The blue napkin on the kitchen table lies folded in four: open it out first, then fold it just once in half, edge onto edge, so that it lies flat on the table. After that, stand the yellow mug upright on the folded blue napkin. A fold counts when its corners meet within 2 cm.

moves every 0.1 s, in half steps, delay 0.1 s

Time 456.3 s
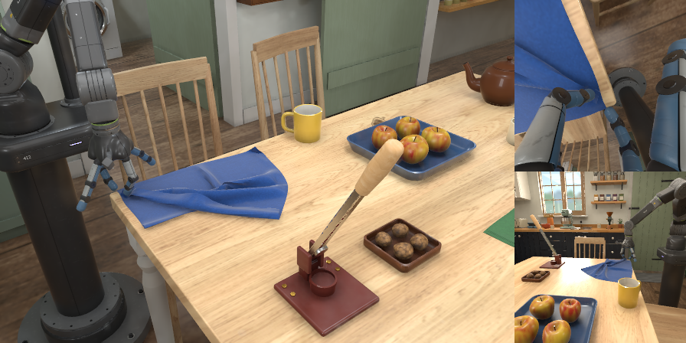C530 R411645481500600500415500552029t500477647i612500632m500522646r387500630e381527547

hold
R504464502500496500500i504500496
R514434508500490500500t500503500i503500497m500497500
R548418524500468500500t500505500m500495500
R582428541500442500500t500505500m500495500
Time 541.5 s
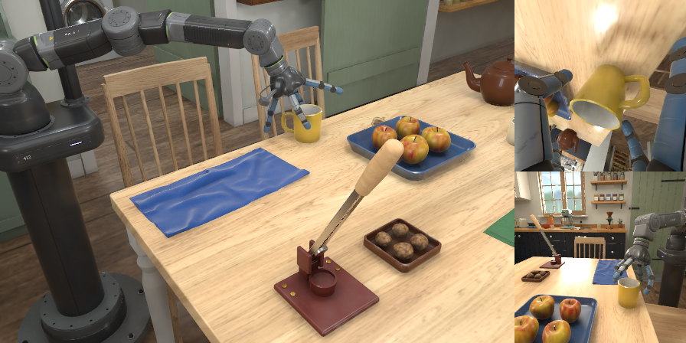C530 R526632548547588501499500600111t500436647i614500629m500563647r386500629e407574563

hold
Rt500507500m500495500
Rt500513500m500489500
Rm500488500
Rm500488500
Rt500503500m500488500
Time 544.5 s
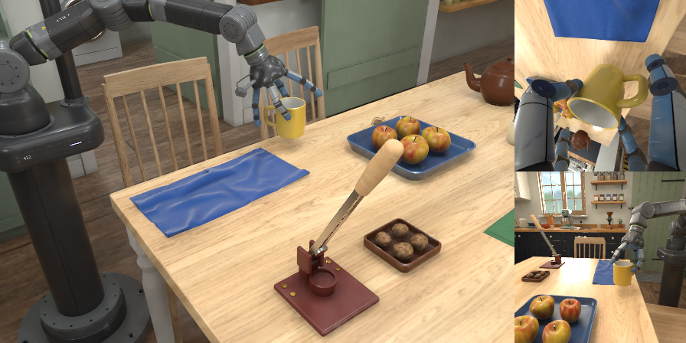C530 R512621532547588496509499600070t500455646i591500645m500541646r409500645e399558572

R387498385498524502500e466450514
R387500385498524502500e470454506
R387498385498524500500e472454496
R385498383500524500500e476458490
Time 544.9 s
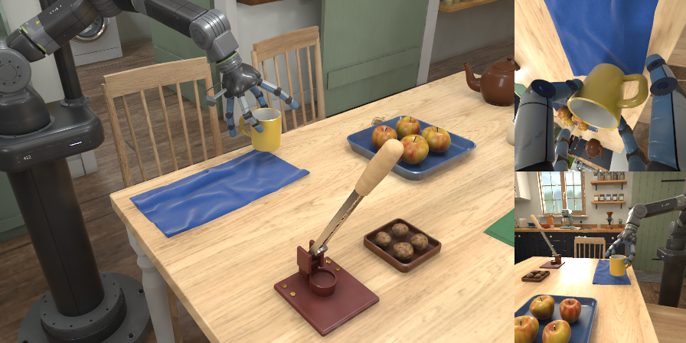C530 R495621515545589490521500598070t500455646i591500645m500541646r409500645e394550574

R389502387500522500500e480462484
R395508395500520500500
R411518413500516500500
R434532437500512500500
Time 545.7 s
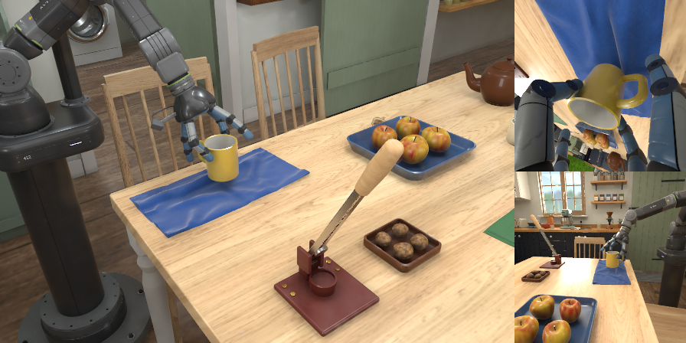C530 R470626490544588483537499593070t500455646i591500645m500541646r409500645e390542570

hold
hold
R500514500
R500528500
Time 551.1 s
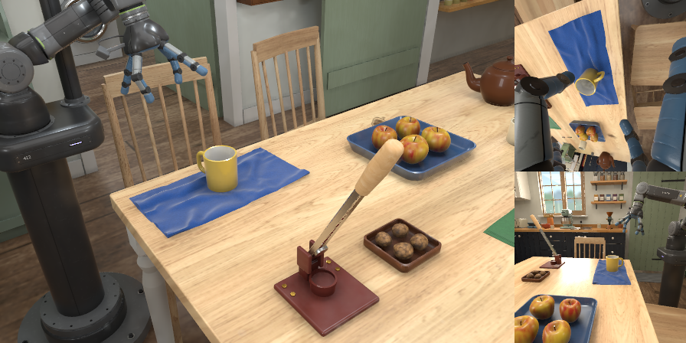C530 R442591500527596489537500593103t500440647i614500629m500560646r386500629e392558588

hold
hold
hold
hold
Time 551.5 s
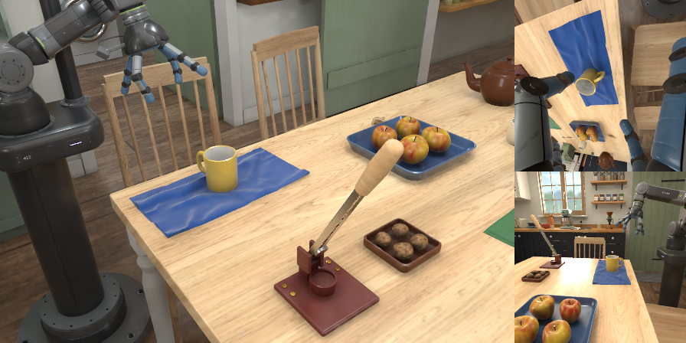C530 R442591500527596489537500593103t500440647i614500629m500560646r386500629e392558587

done
